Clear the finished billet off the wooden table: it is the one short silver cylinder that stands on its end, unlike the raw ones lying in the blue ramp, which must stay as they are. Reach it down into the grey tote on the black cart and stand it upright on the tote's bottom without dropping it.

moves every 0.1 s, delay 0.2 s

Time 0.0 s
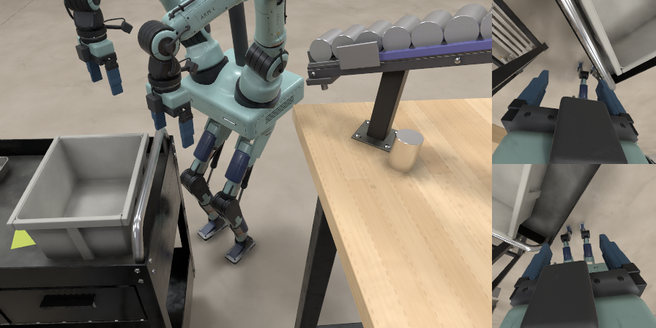C541 R401623470500600500427500569094e416553543 L452630424500600500427500569094e508552470

hold
R499497500 L500496499
R499489499e498489500 L499488499e499489500
R498478498e496478500 L498478498e499477499
R498468497499500501500e494466499 L497468497499500501500e498466498
R497465497e493460500 L497466497e499461498
R498468498e492459500 L498469498e499460497
R501476501500500500500e491460499 L501476501e498461496
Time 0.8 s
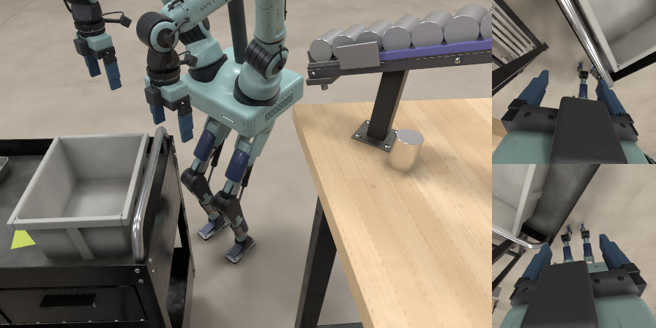C541 R401617470500600500428500569094e415548543 L452625424500600500428500569094e508547470

R503487503501500499500 L503487503501500499500
L503495503
hold
hold
hold
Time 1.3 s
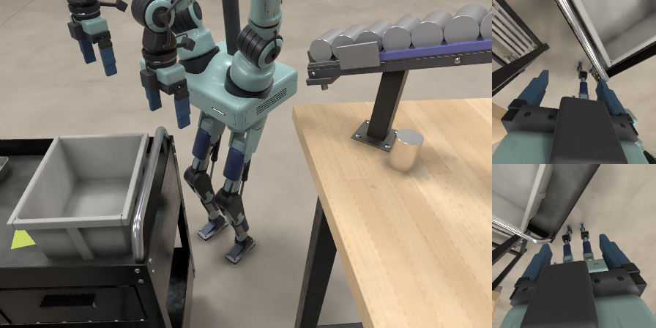C541 R401609470500600500427500569094e413535543 L452616423500600500427500569094e508534469

hold
hold
R499500499 L510498494498495499478
L525496491496489498500
L539493486494482497500
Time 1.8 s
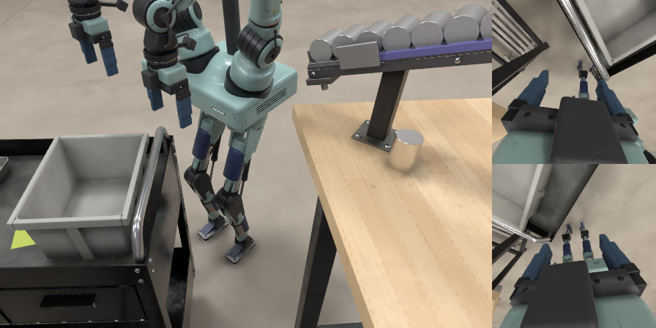C541 R401609470500600500427500569094e413535543 L452616424500600500427500569094e508534469

L546492483493478496500
L548491481492475495500
L547491480492474495500
L545491481492474495500
L543492482492474495500
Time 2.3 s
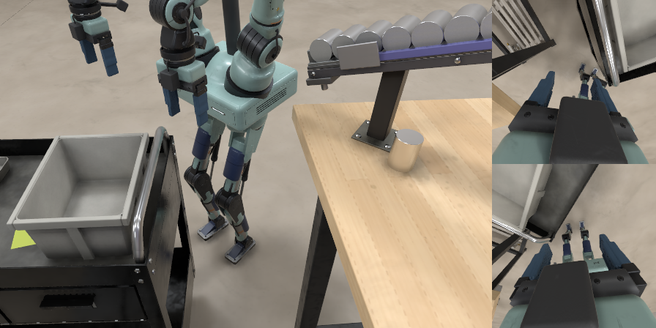C541 R401609470500600500427500569094e413535543 L465614419504600494415507552072e514533473

L541493484492474495500
L539493485491474495500
L539493486491474495500
L538493487491474495500
L538493487491474495500
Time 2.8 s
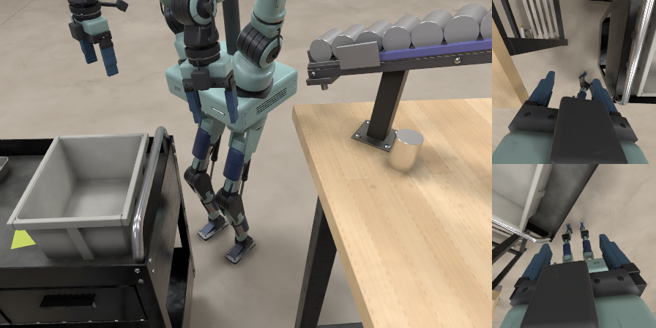C541 R401609470500600500427500569094e413535543 L481611413514598486403517520072e518532476

L538494487492473495500
L538494488492473495500
L537494488492474495500
L535493489491474495500
L535493490491474495500
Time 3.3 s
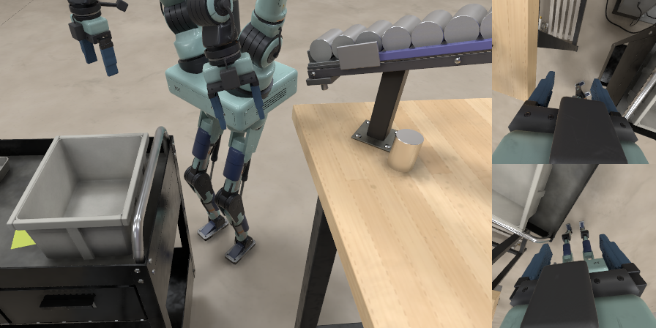C541 R401609470500600500427500569094e413535543 L495609408526595483404523484072e520532478

L535493490491474495500
L535494490492474495500
L535494489492474495500
L535494489492474495500
L536494489491474495500
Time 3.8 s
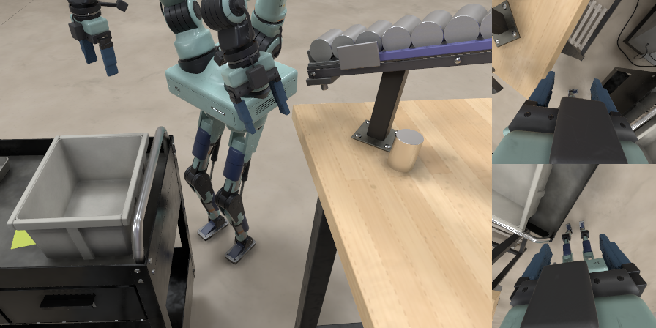C541 R401609470500600500427500569094e413535543 L509607404537591483417525450072e521532477

L536494489491474495500
L537493490491474495500
L538492489492474495500
L538492490492474495500
L537491489492474495500
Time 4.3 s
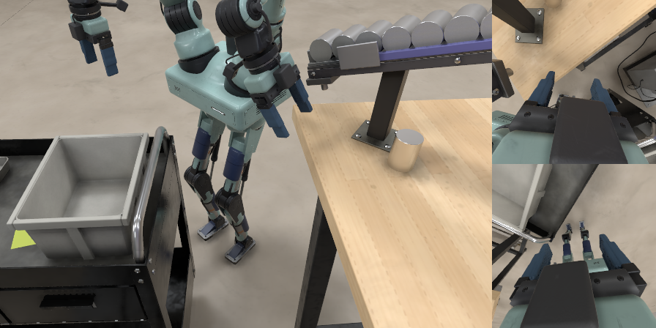C541 R401609470500600500427500569094e413535543 L522604400548587488440522423072e519533474

L537491489491474495500
L537491489491474495500
L539491488491474495500
L541492488492474495500
L543492487492474494500
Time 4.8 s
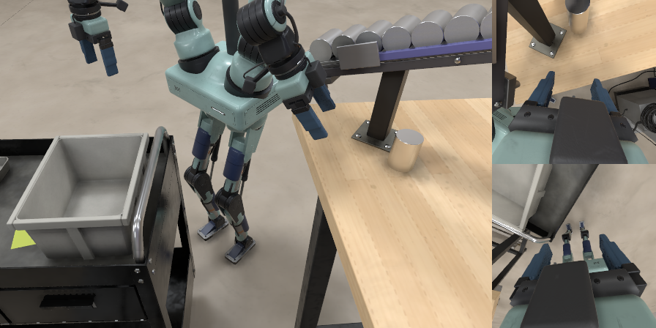C541 R401609470500600500427500569094e413535543 L536601396556583497471516406072e518535469

L545492487492474494500
L549492486492474495500
L551491485492475495500
L549492484493481496500
L543493485
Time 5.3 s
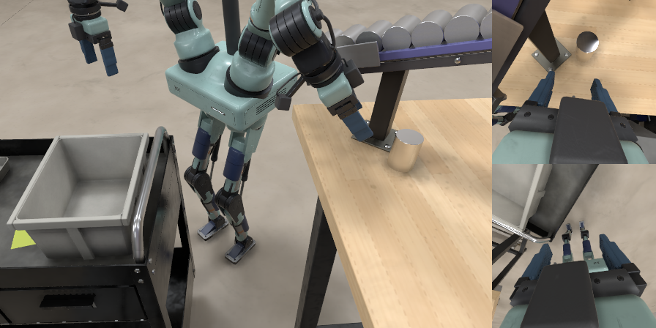C541 R401609470500600500427500569094e413535543 L552598391561579508505506400072e515540460

L529495489
L517497494499498499500
hold
hold
hold
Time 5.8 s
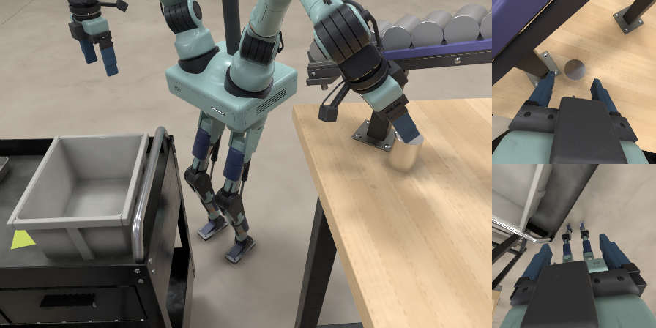C541 R401609470500600500427500569094e413535543 L567596386561578514522500402072e516547451

hold
L502508501
L505516502
L509524503
L513528503
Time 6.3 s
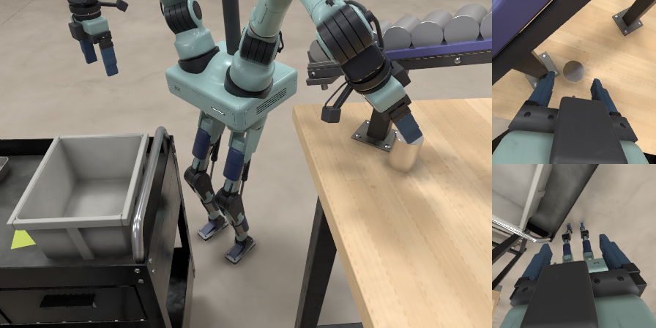C541 R401609470500600500427500569094e413535543 L567596386561578514523500403072e516547451

L515530502
L516530502
L516528503
L515524503
L513519503
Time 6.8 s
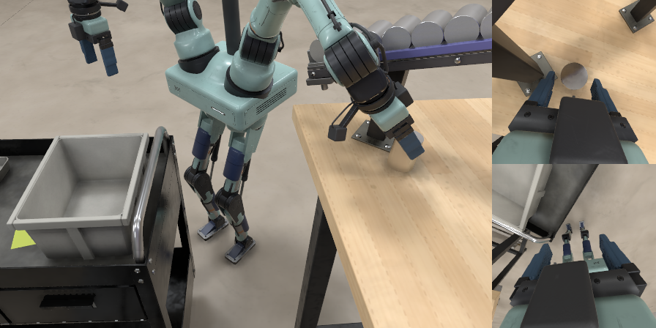C541 R401609470500600500427500569094e413535543 L572607387562577514523500403072e517548450

L511514503
L507509502
hold
hold
L500500500500500500460
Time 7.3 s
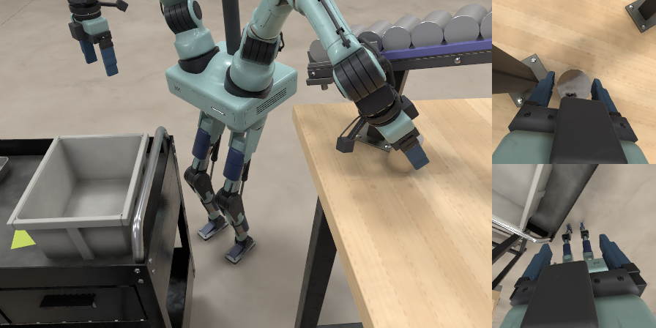C541 R401609470500600500427500569094e413535543 L577613388562578514523500403072e518550449

L500500500500500500460
L500500500500500500460
L500500499500500500490
L500499499500500500490
L498494499500500500490
L496488499
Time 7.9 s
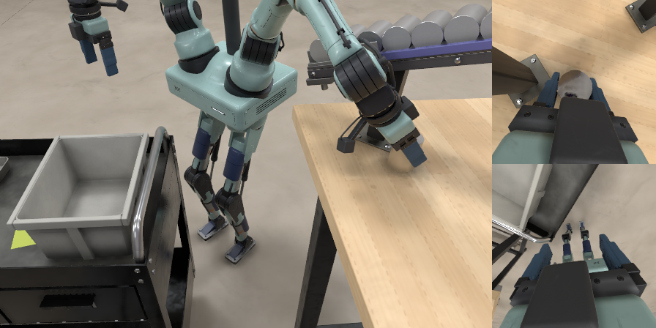C541 R401609470500600500427500569094e413535543 L577613388562578514523500403055e518550449

L491478498
L485471498500500500500
L480469497
L479472496
L485480497
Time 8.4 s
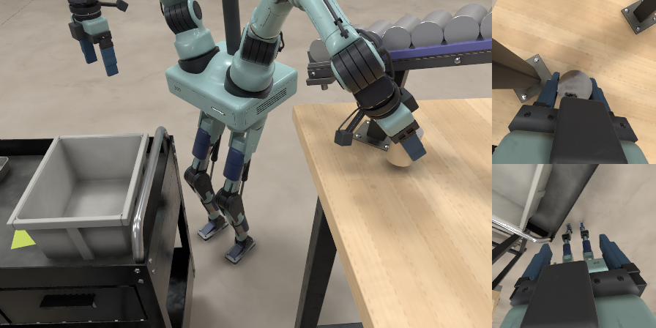C541 R401609470500600500427500569094e413535543 L574608387561578514523500403055e518549449

L491488498
hold
hold
hold
hold
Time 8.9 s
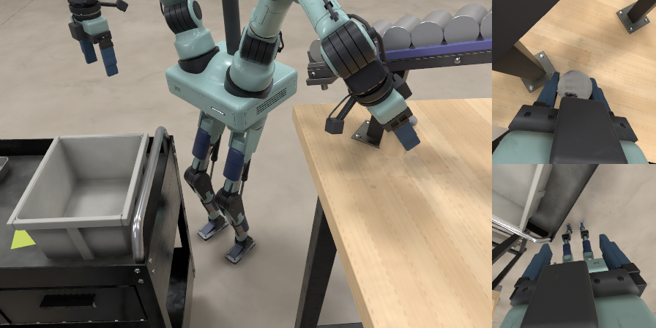C541 R401609470500600500427500569094e413535543 L570602386561578514523500403055e516548450

L487500499500503500500
L474501499500505500500
L455502498500509500500
L441503498500512500500
L430505497500516500500
L424507496500519500500
